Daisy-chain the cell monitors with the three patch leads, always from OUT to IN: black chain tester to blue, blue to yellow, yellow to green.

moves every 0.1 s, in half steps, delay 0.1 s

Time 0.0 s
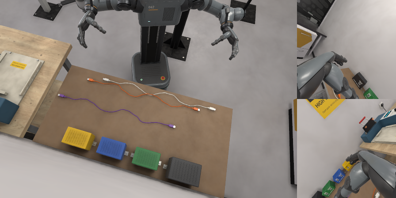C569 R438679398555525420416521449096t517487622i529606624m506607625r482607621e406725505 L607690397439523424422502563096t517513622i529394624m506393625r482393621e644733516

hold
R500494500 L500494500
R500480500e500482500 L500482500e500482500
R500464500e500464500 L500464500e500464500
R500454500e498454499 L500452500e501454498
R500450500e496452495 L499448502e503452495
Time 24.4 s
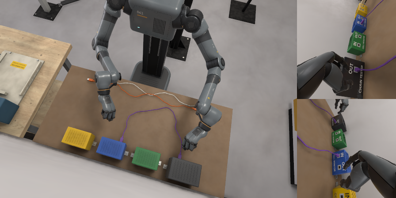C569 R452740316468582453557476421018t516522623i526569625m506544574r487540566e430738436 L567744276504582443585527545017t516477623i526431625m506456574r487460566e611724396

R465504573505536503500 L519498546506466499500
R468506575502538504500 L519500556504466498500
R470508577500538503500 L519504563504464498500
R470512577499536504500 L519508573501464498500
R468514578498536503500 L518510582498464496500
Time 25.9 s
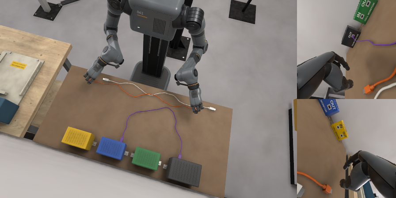C569 R417750380442581500462472412018t516522623i526569625m506544575r487540567e441751484 L586751335551582472509527596017t517477624i526431625m506456575r487460566e600747448

R486506522502512501500 L507510517503488500500
hold
R500502500
hold
R500500500
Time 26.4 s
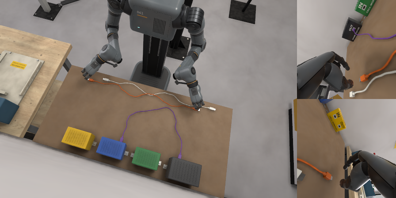C569 R413752387442581506454473416018t516522623i526569625m506544575r487540567e443750487 L588753340553582478500526597017t517477624i526431625m506456575r487460566e598747451

hold
R505510496500502500500 L500512500
R513526492498504499500 L500532497500502500500
R516540492498504499500 L499546494
R511548495e504500508 L498550496
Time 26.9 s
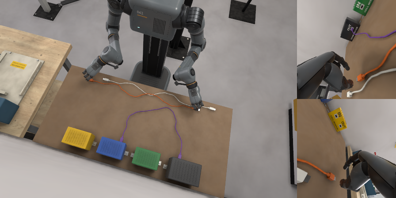C569 R415756386443582506452473417018t516522623i526569625m506544575r487540567e444751487 L588758340553582478500526597017t517477624i526431625m506456575r487460566e598747452

R506548499500502500500e500498510 L498544499
R499536502e500498510 L500534500
R499522502e501498506 L500522500
R502510501
L503508500502502501500
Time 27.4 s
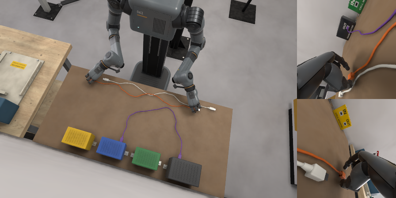C569 R416765385443582507451472417018t516523623i526569625m506544575r487540567e445751489 L588766340553582478500526597016t515476624i526431625m506456575r487460566e597747454

Rt501500500 Lt502502500
L503506500
R501502498t502504500i500496500 L503508500t502495500i500504500
R502506497503500500500t501504500 L500510500t502496500
R502508497t501504500i499496500 L500512500i500504500
R502508497t501504500i499496500 L500512497t502496500i500504500
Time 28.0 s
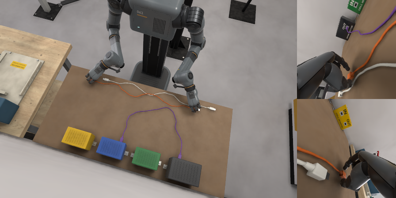C569 R416765386443582507451473417013t515526623i525567625m506544575r487540567e445751489 L588766340553582478501525597012t515474623i525433625m506456575r487460566e597747455

Ri500496500 Li499504500
Rt502503500i499496500 Li500504500
Rt502503500i499496500 L502510497t503496500i500504500
Rt503504500i500495500 Lt503495500i499504500
Ri499495500 L502508497497500500500i499504500
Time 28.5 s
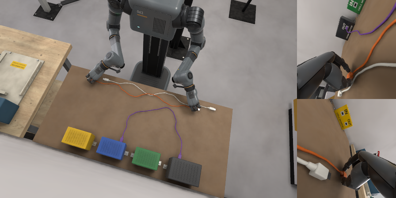C569 R416766386443582508451474417006t514530623i525561625m506544575r487540567e445751489 L587767341553582478501525597007t514471623i525439625m506456575r487460566e597747455

Rt502500500i500499499 Lt503495500
Rt503507498i500492497m500500499r500500499 Lt504495499i500505498
Rt504514496i499486494m500500497r500500497 Lt504487497i499512496m500500497r500500498
R500504497t504519494i499482492 Lt505480494i498519492r500500497
Rm500500497r500500497 Lt505479494i498519492m500500497
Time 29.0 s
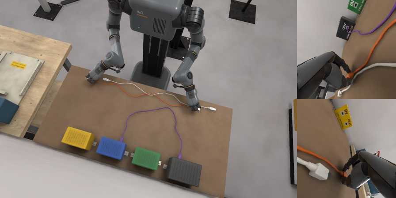C569 R416766386443582508451474417003t515531623i525558624m506544574r487540565e445751489 L588767341553582477501526596003t513469623i524442625m506456574r487460566e597747455

Rm500500497r500500497 L502508497m500500497r500500497
Rm500500497r500500497 Lm500500497r500500497
Rm500500497r500500497 Li498519492m500500497
R501492496500498500500t505520493i498481491m500500497r500500497 L495496497503502500500t507477492i498522490m500500497r500500497
R502462487503490500500t506521493m500500497 L480460490503504500500m500500497
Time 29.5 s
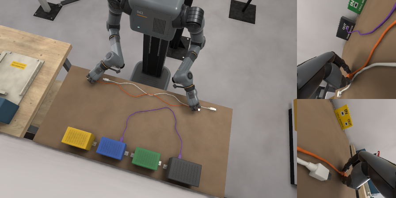C569 R416766385443582508451474417002t514532623i524557624m506544569r487540561e445751489 L588767340553582477501527596001t512467623i524443625m506456569r487460561e597747455

R506436475504482498500t506517495i499484494m500500497r500501498 L459430485501510498500t507476491i498523489m500500497r500499497
R508436464504474498500t506515496i499486495m500500497 L435430481501520498500t505487495i499512494m500500497e502508450
R509446457504470498500t505512497i499488496r500501499 L420442475501528498500t505487495i499512494
R509454450502468497500t504511497i499488495m500501498r500501499 L412454471501532498500t503505503i500494504m500500510r500501509
R511462444502466497500t504514496i499486494r500501499 L408466471501532498500t503502503i500496504
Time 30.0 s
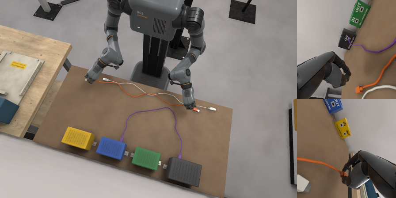C569 R418753378443582500467477408003t514532623i524558625m506544564r487541558e441751482 L574753336550581471515525596000t513458621i524453621m506456565r487459558e597749445

R511470444502466497500t505517495i499484493r500501499e464490462 L406472470501532498500t503500502i500498502m500500508
R509474443502466497500t505519494i499482492r500501499 L405476471501532498500
R507482456502472497500t505521493i498480491 L423482477501526498500t502491497i499511496m500500499r500500499
R502492480t505522492 L461494489502514501500t502492498i499509497m500500497r500500497
Rt505521493 L491500499t501497499i499504499
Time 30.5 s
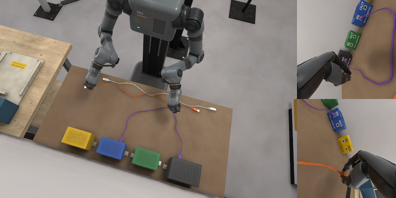C569 R421745363447584486495480402003t514532623i524558624m506545563r486543556e432748471 L550746328542581459542523588000t516459623i524449625m506456575r487460566e592750429

Rt505513496i499487495 L503500502499500502500i500504499m500500497r500500497
R502500501t505508498i499491497 Lt501498499i500502499m500500497r500499498
L500500500t501497499m500500499
Lt502496499i500503499
L500500500m500500499
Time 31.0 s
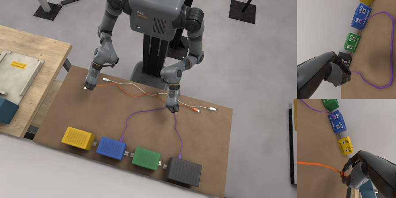C569 R421745362448584485496480402003t515532623i525558625m506545563r486543556e432748471 L549746327541581458543524587000t515460623i524450625m506456570r487459562e592750428

Lt501496499
Lr500500499
hold
hold
hold
L541506515501486498500t501498499i500502499
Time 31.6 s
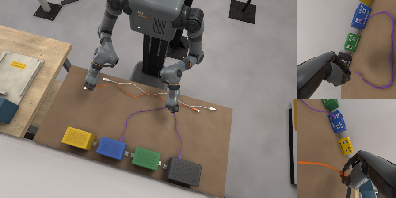C569 R421745362448584485496480402004t515532623i525558625m506545563r486543556e432748471 L549746327541581458543524587000t515460623i524450625m506456569r487459561e592750428

R500498500 L585512529501472496500t501506500i501493501m500500502r500501502
L600516535495466497500t501515500i502483501m500500505r500501505
L602516536491468499500t501517500i502478501m500500505r500501505
L603516535494474501500i501486499m500500504
L601514531499482504500
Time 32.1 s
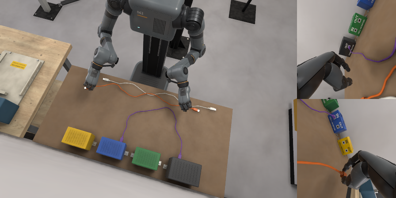C569 R421745362448584485496480402004t515532623i525558625m506545563r486543556e432748471 L572749335551579467521526594013t516474623i525432626m506456574r487460566e596749441

L582510522503488507500
L560508516504490505500i500501500e517486532
L530504509e510492514
L508502503500498500500e504498505
hold
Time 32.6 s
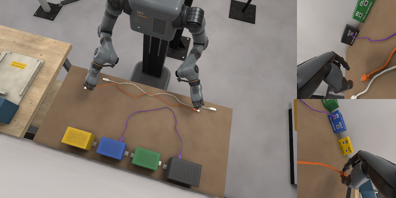C569 R421745362448584485496480402004t515532623i525558625m506545563r486543556e432748471 L588752340550582473511525596018t516478623i526430625m506456575r487460566e601745453

hold
hold
hold
L499522492500498500500
L496546485
L496556485500498500500
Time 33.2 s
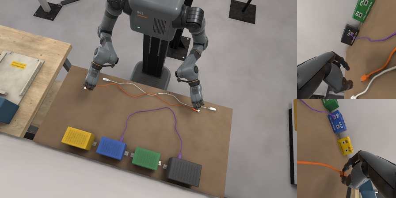C569 R421745362448584485496480402004t515532623i525558625m506545563r486543556e432748471 L588753340550582473510525596018t516478623i526431625m506456575r487460566e601746453

L497556490500498500500
L500546497
L499534502
Rt501509498 L499518502
hold
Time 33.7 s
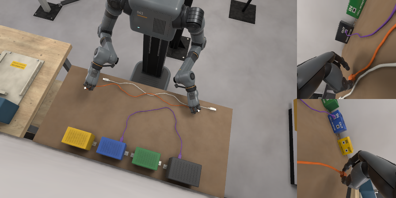C569 R421745362448584485496480402004t515532623i525558625m506545563r486543556e432748471 L587766338551582474509525596018t516478623i526431625m506456575r487460566e598747455

Lt502500501
hold
hold
Lt503500501
Lt502497500i500502500
Rt504509498 L501506498t502494500i500504500
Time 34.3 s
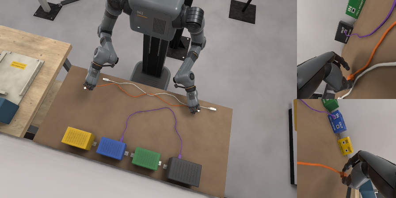C569 R421745362448584485496480402004t514531623i524558625m506545563r486543556e432748471 L587766338551582474509525596017t515477624i526431625m506456575r487460566e598747455

L500510500497498500500i500504500
L500510500t502494500i500505500
R500500500 Lt502495500i500505500
Lt502496500i500505500
Lt502495500i500505500
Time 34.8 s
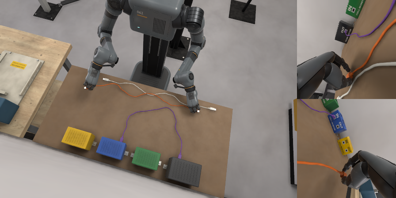C569 R421745363448584485496480402004t515531623i524558625m506545563r486543556e432748471 L587767338551582473508526596006t515469624i525438625m506456575r487460566e598747455

Lt502498500i500505500
Lt503494498i500506498m500500499
Lt503487496i499513495m500500497r500500497
L503504500t504480493i499518492
R501500496500498500500 L498498499t504480493i498519491m500500497r500500497
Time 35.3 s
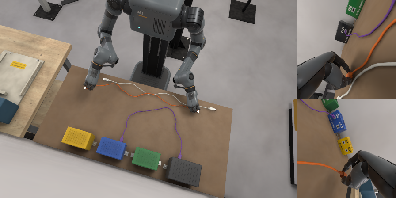C569 R421745363448584485496480402004t515531623i524558625m506545563r486543556e432748471 L587768338551582473508526596002t515467623i525441625m506456573r487460565e598747455

R503496482500492500500 L485464494500504500500t505479493i499520491m500500497r500500497e506502482
R505492469500486500500 L464430489500508497500t505482494i499517493m500500497r500500497e505506462
R505492469500482500500 L441426482500516497500t506484495i499514494m500500497r500500497e502506450
R502496477500478497500 L423440477500524497500t505491497i499508497m500500497r500500497
R501496481500478497500 L413454474501528496500t505491498m500500497
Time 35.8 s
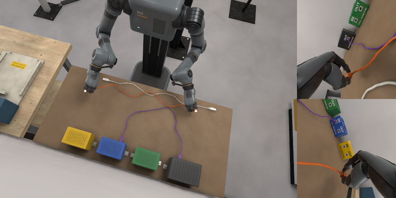C569 R422744357450584479507480402004t515531623i524558625m506545563r486543556e430747468 L577755335550581468517526595002t514467623i525441624m506456569r487460560e598748449

R503494482498478499500t502511497 L408464474499530494500m500500497r500499498
R504496481498478499500t502510497i499492497 L407472472500530497500t503491498m500500497r500499498
R502496480498476499500 L405476471501530498500t502488497i499511496
R502496480498476499500 L404480473503530500500t503486496i499513495m500499498r500499499
R504496478500478497500i499491497 L403482474504530501500t503484495i499515494r500498499
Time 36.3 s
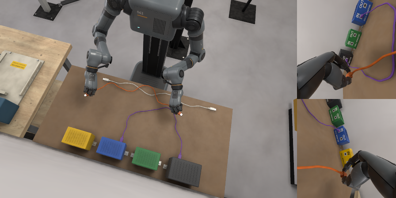C569 R423743351456584468528480406003t514532623i525559625m506545563r486543556e425744468 L552747327542579456544525586002t515467623i525440625m506456564r487459557e595750432

R503496475500478497500 L403486474505532503500t504482494i499518493
R502496470500478497500 L405488474505532503500t504480492i498520491
R503496465498478499500t503510497i499489496 L404490476507532505500t505479492
R506496460498478499500 L403490474507534507500i498520491
R507496453498478499500 L401494476506536509500
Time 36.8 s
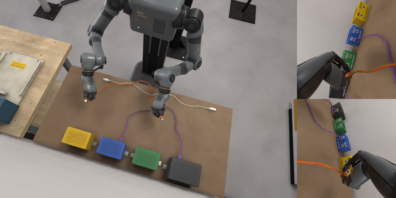C569 R424742342465584460547479414003t514532623i525559625m506545563r486543556e419740463 L525743320527583450567522571001t513466623i525441624m506455563r486457556e586749415

R507496446500476497500 L403496477504536508500
R509498443498476499500t503512497i499487495 L403498477503536507500
R509500443497478498500t504515496i499485494 L403498477501536506500
R507502449497478498500t504517495i499483493 L403500477499536504500
R507500453496478499500t504519493i498481491 L403502477498536503500
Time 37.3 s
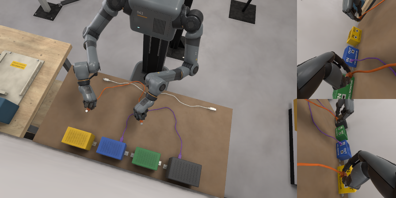C569 R427742327475584452564477426003t514532623i524558625m506545563r486543556e414734452 L497743313505585447585524547001t513466623i525441624m506455563r486457556e578744401

R506500457496478499500t505521492i498479490 L403502477495536504500
R505502462496478499500 L403502477496536502500
R506504465497478500500 L404504476498534503500
R506504465498478499500t507517494i499482492 L404504476498534503500
R504502471498482499500t507514496i499485494 L424504480499528502500t507480493
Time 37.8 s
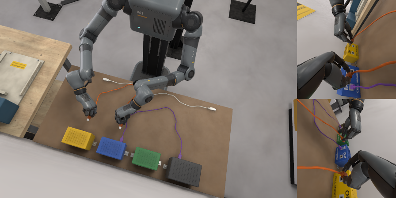C569 R429743316486583446578476442001t512533622i524558624m506545563r486543556e413727442 L470744307487583446595525516001t513466623i525441624m506455563r486457556e568736387

R504502481498488499500t507517495i499483493 L446502486499520502500
R504500491498494499500t506515495i499484493 L473500493499510502500
Rt505509498i499491497
Rt505508498 Lt507483494i498518492
Lt507490497i499511496
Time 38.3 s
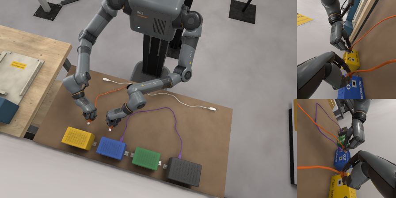C569 R430744312491582444582474449003t514532623i524558625m506545563r486543556e413724436 L460744304480583448597526504001t514466623i525441624m506455563r486457556e561729381

Lt506492498i499509497
hold
L500500500i499509497
L500502500t502490497
hold
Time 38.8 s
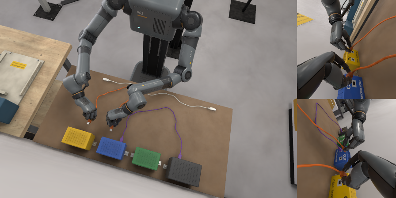C569 R430744312491582444582474448004t515532623i525558625m506545563r486543556e413724436 L460744304480583448596526504004t517468623i525440625m506455563r486457556e561729381

hold
hold
hold
hold
R496524495503494500500 L500524497499504502500
R494548488504490498500 L500548490499506502500
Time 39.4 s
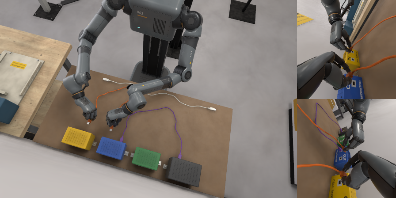C569 R430744312491582444582474449004t515532623i525558625m506545563r486543556e413724436 L460745304479583448596526503003t516468623i525440625m506455563r486457556e561729381

R492554477504490498500 L498558479497506500500
R492546470504490498500t501509498 L494550471497506500500
R491530471t502510497i499490496 L493532473
R492514477t502513496i499487495 L493514475t502488497i499511496
R495502487t503511497i499490496 L496504485t501490497i499509496
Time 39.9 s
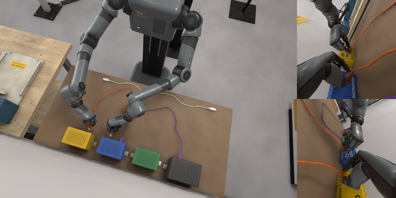C569 R428756305497584447586475455003t514532623i524558625m506545563r486543556e417722428 L459757298476582448596527499003t516468623i525440625m506455563r486457556e559728380

R500498493t503509498i499491497 Li499509497
L500500500
Lt503491498
hold
L500498500
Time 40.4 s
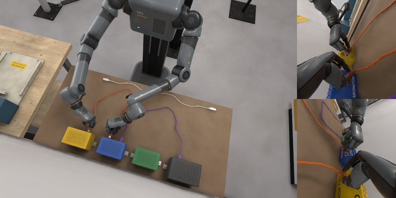C569 R428756304496584447586475455004t514531623i524558625m506545563r486543556e419721426 L458757296476582448596527499003t515467623i525440625m506455563r486457556e558726379

hold
hold
hold
L500498500
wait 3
R498500496 L500500497502496501500
R497498493501500498500 L499500494502492501500
R499498492 L497500493
